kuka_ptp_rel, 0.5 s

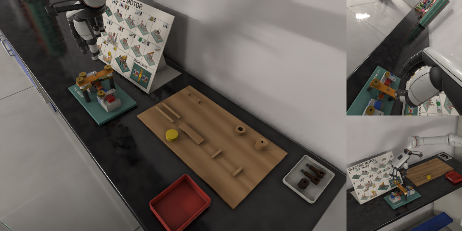R joints -6 24 81 21 69 -96, 685 201 198, 2 3 -100, 41 91 4, 38, tips 22 36 176, 34 96 178, 9 96 178, -14 57 94, -31 55 84. Torso joints 530. Base. Camera 216 -368 606, 60 33 -73, 47 -88 -1

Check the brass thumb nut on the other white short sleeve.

PTP_REL {A1 1.85, A2 21.65, A3 -29.88, A4 -13.49, A5 32.42, A6 -31.36}
GRIP(37.9)
